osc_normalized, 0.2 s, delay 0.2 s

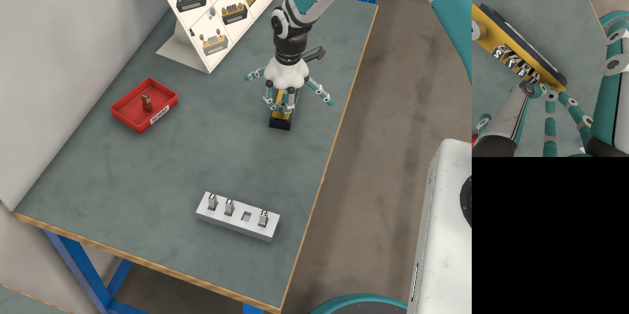R 485 -372 925, 0 0 -100, 5 100 0, 21, tips 0 -16 148, 112 -36 130, 13 15 149, -12 15 149, -113 -37 129. Base. Camera 305 443 1783, 21 -57 -80, -94 -35 0

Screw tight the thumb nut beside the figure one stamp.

[-0.001, -0.001, 0.000, 0.010, 0.002, -0.601, 0.92, 0.000, 0.000, 0.000, 0.000, 0.000, 0.000, 0.000, 0.000, 0.000, 0.000, 0.000, 0.000, 0.000, 0.000, 0.000, 0.000, 0.000, 0.000]
